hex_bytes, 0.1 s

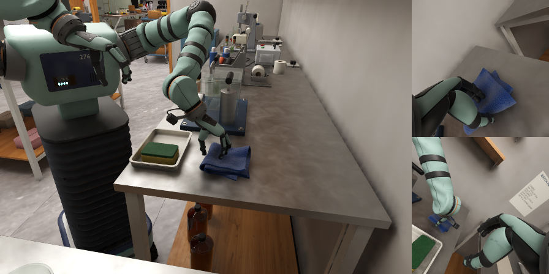R -198 171 567, 28 96 -4, 89 -27 -35, 52, tips 13 7 105, 18 72 105, 4 71 106. L 30 395 621, 0 100 0, -98 0 20, 34, tips 13 -15 105, 18 -61 107, 3 -63 106. Camera 427, 1 48 88, 100 -3 0

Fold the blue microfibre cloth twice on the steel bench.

80080080080080080058F8008008008008008008008008008048087FE80080080067B8007FB7F1800800800800800800
